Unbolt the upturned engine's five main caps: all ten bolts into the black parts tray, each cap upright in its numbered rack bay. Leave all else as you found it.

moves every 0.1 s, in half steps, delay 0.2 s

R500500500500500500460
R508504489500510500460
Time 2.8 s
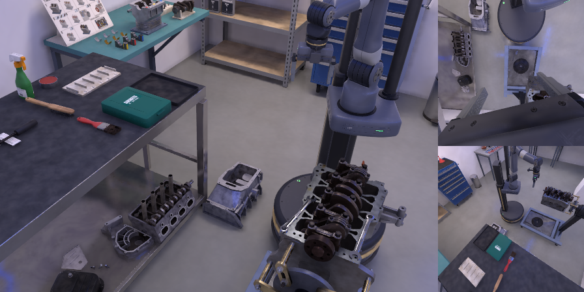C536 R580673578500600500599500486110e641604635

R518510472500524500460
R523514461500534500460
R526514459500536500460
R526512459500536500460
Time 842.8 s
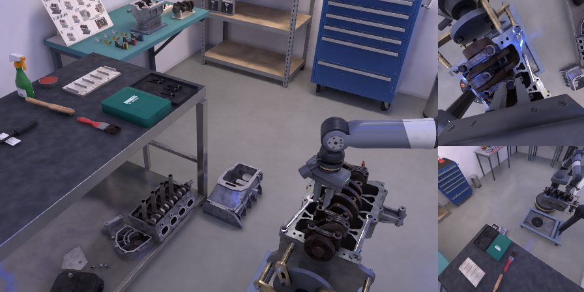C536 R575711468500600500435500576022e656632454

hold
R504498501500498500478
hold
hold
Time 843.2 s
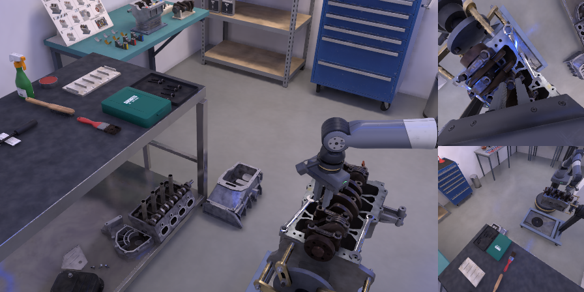C536 R575711468500600500439500579014e656632454

R502498502
hold
hold
R502498502500456500500
R502498502500412500500
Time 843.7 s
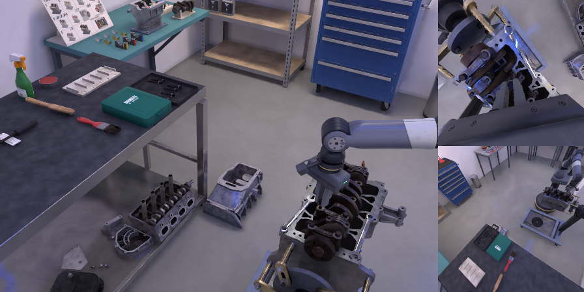C536 R575711468500600500436500577013e656632454

R502498502500392500500
R502498502500392500500
R501498504500390500500
R501498504500392500500
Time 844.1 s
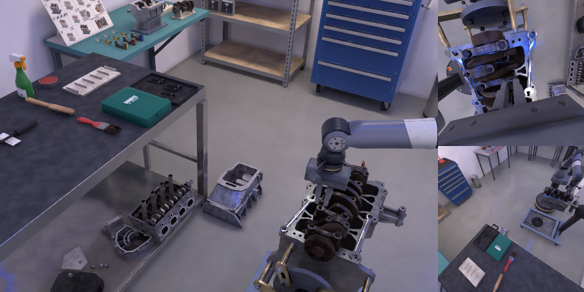C536 R575711468500600500402500519013e656632454

R502498502500390500500
R502498502500390500500
R502498502500392500500
R500498502500392500500
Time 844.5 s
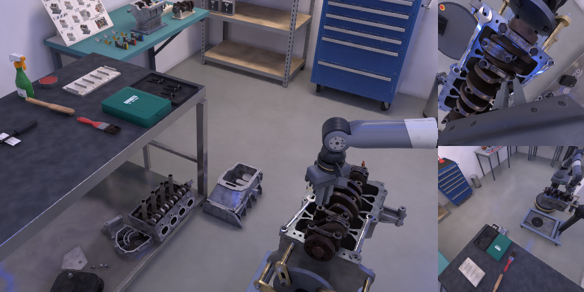C536 R575711468500600500418500443013e656632454

R500498502500392500500
R500498502500392500500
R500498502500392500500
R500498502500392500500
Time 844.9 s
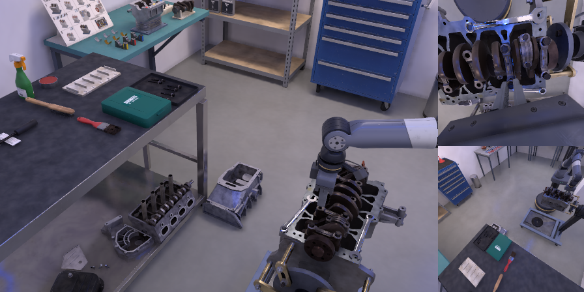C536 R575711468500600500484500401013e656632454

R500498502500392500500
R500498502500390500500
R500498500500390500500
R500498500500390500500
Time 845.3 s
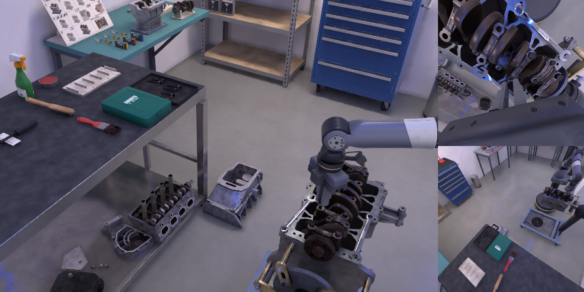C536 R575711468501600500560500420013e656632454

R500498500500390500500
R500498500500390500500
R502498500500392500500
R502498500498390500500
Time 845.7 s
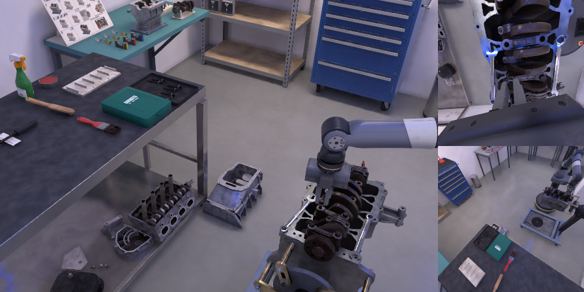C536 R575710468501600500599500488013e656632454

R502498500498394500500
R502498500500392500500
R502498500500392500500
R502498500500400500500
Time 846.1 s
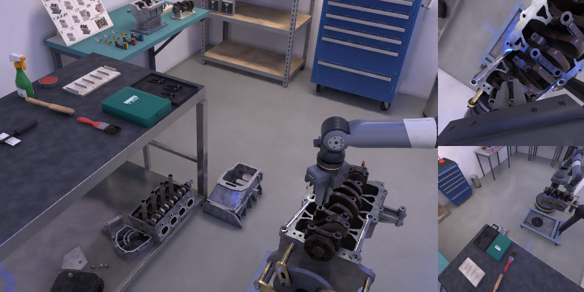C536 R575710468500600500577499564013e656632454

R502498500500436500500
hold
hold
hold
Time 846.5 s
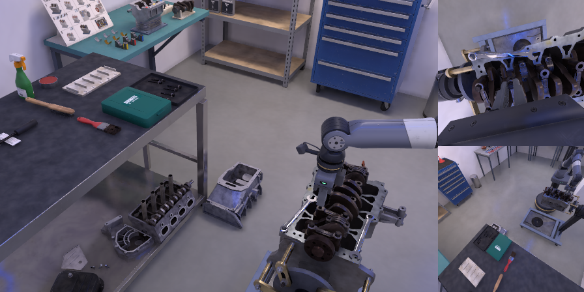C536 R575710468500600500538499592013e656632454

R504498501500500500514
R504498501500500500509
hold
R502498500
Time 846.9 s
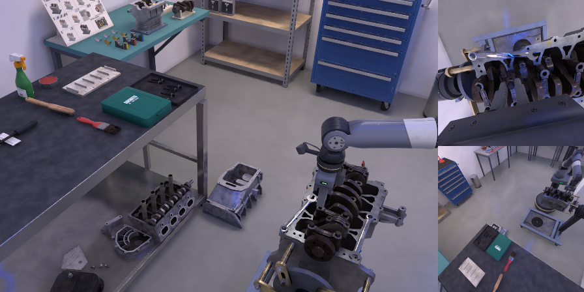C536 R575710468500600500538499592027e656632454

hold
hold
R504498501500524500500
R504498501500564500500
R502498500500594502500
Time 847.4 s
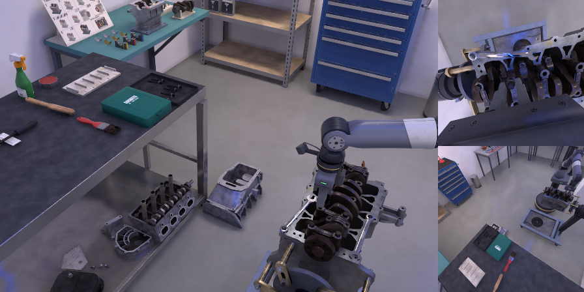C536 R575710468501600500545499589022e656632454

R502498500500604502500
R502498500500604500500
R502498502500606500500
R502498502500604500500
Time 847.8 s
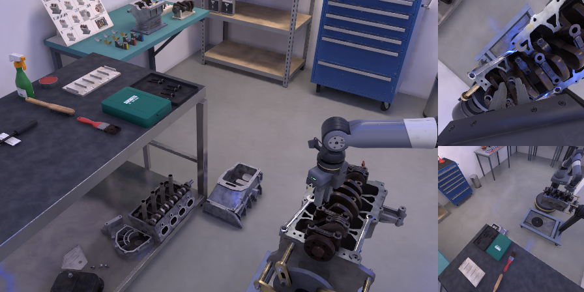C536 R575710468500600500593500536022e656632454

R504498501500606500500
R504498501500604500500
R504496501500604500500
R502496500500606500500
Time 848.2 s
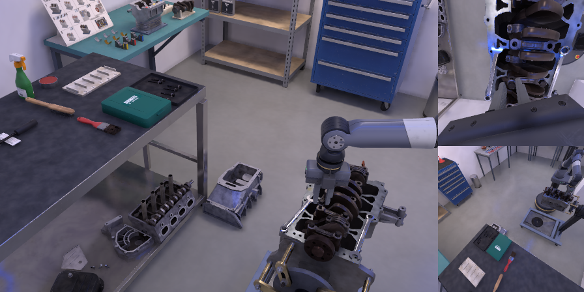C536 R575710468500600500592500460022e656632454

R502498500500606500500
R502500500500606500500
R502500500500604500500
R502498500500604500500
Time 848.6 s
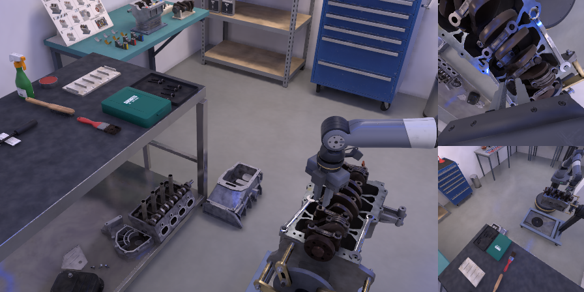C536 R575710468500600500545500411022e656632454

R502498500500604500500
R504496501502582500500
R504498501500540500500
hold
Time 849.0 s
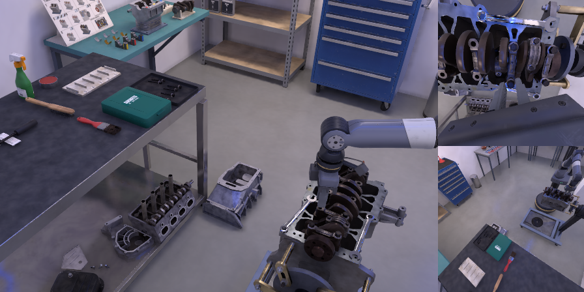C536 R574710468501600500471500404022e656632454

hold
R502498500500500500478
hold
hold
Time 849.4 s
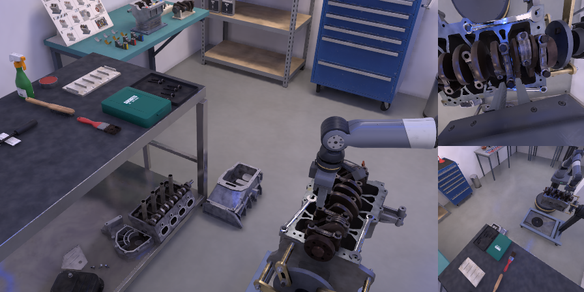C536 R575710468501600500462500408021e656632455

hold
hold
hold
R504496501500456502500
R504496501500412502500
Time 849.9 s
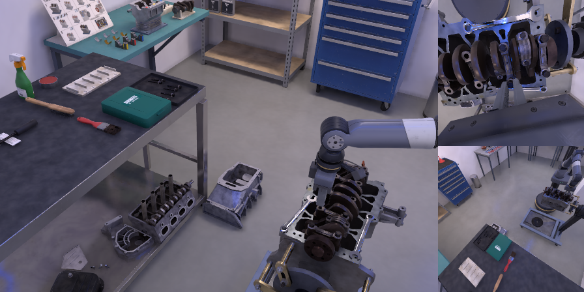C536 R574710468501600500461500408013e655632454

R504496501500396500500
R504494501500396500500
R504494503500396500500
R504494503500394500500
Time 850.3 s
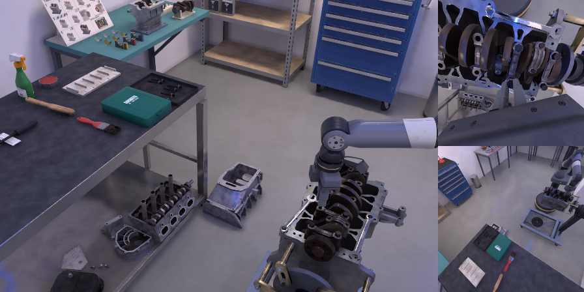C536 R575710468500600500521500402013e656632454

R506494503500394500500
R504492503500396500500
R503492504500396500500
R503492504500396500500
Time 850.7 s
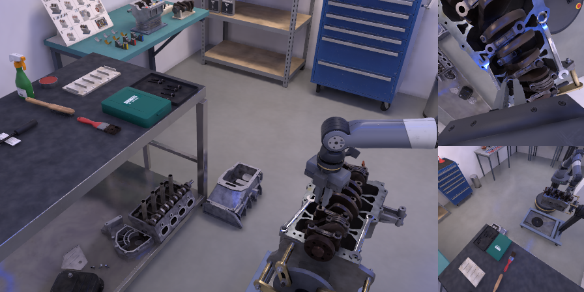C536 R575710468500600500585500447013e656632454

R501492504500396500500
R502494502500396500500
R502496502500396502500
R500496502500394502500
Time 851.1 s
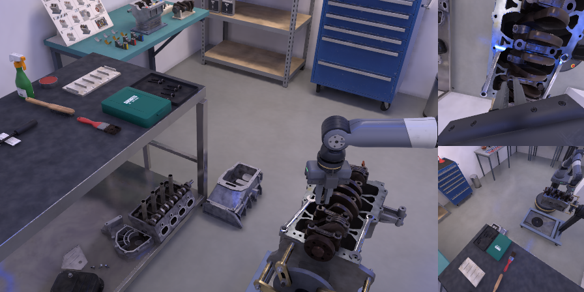C536 R575710468501600500598499521013e656632454

R500496502500396502500
R500496502500402502500
R500496502500438502500
hold
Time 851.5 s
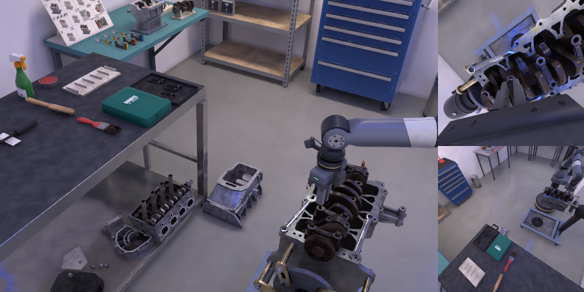C536 R575709468501600500548500588013e656632454

R500496500502496502500
hold
hold
R500498502500502502500
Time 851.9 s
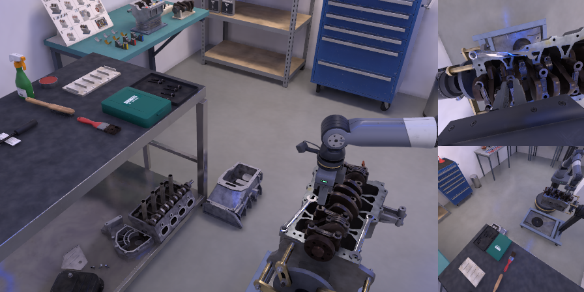C536 R575709468501600500538499593013e656632454

R500496502
R500486502
R500474502
R500462502
R500454502
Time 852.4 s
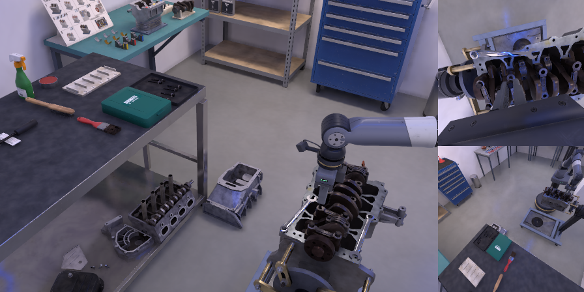C536 R575707468501600500538500593013e656632454

R500444502
R502436502
R502426502
R502426500
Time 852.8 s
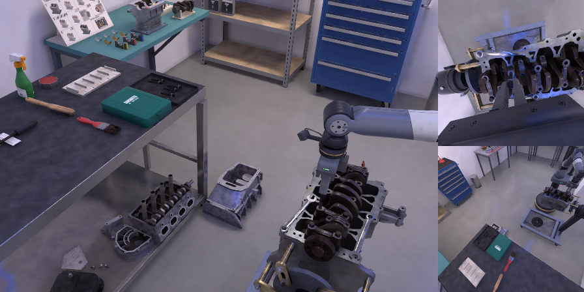C536 R575695468500600500538500592013e658630454

R502450500
R502484500
hold
hold
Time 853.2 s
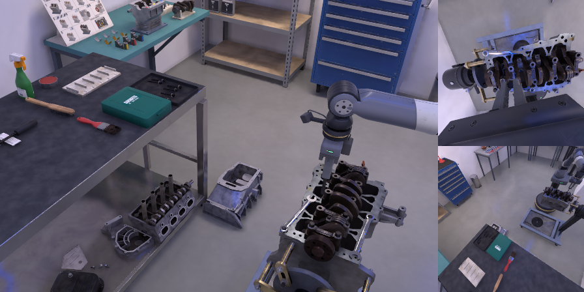C536 R574685469500600500538500592013e658630454

hold
B500496500
B499488500
B499478500
B499469500
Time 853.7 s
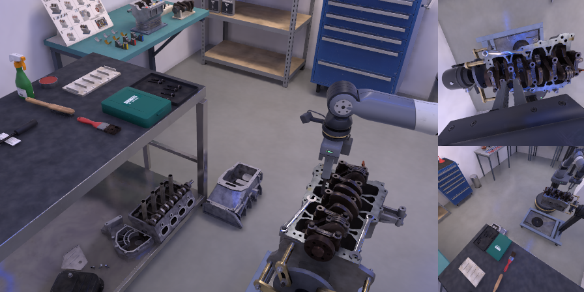C536 R575686470501600500538499592013e659630456

B498462500
B498454499
B498447499
B497441500
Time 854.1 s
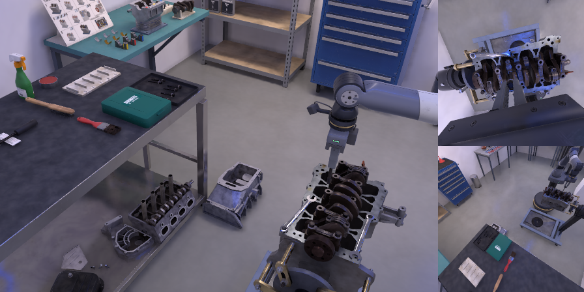C536 R585685487500600500539499592013e667630470

B497437500
B497433499
B497430499
B497430499
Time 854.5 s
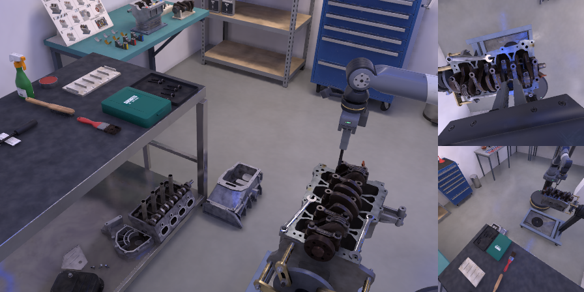C536 R599685511500600500539500592013e680630493

B497431500
B497430500
B497433499
B497436499
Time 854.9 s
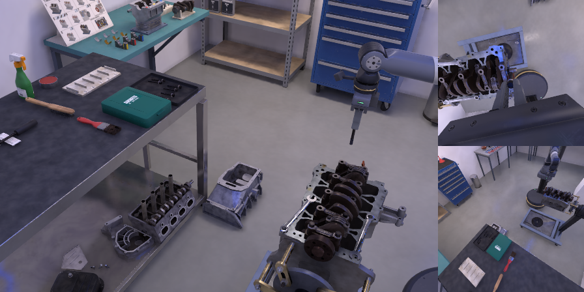C536 R613685534500600500539500592013e696630519

B497442500
B498447500
B498454499
B498462499
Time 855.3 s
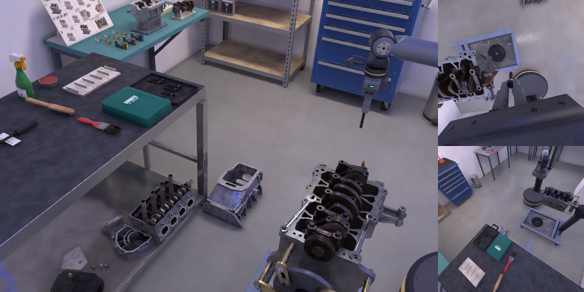C536 R626685556500600500539500592013e709630541

B498470500
B499478500
B500487500
B501494500
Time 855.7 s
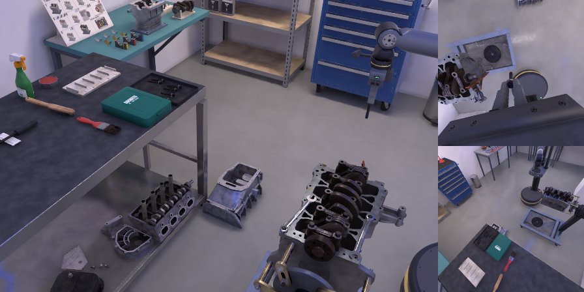C536 R633685569500600500539500592013e716630553

B505494500
B513487500
B523477500
B531469500
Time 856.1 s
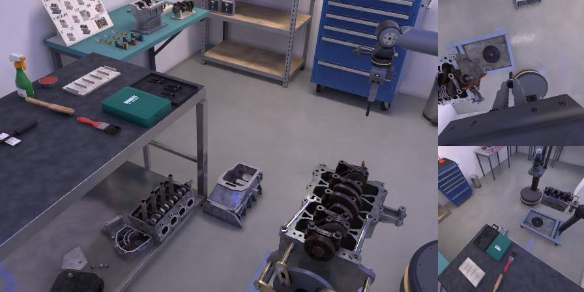C536 R633685572500600501539499592013e716630558

B536464499
B540459499
B544455500
B546453500
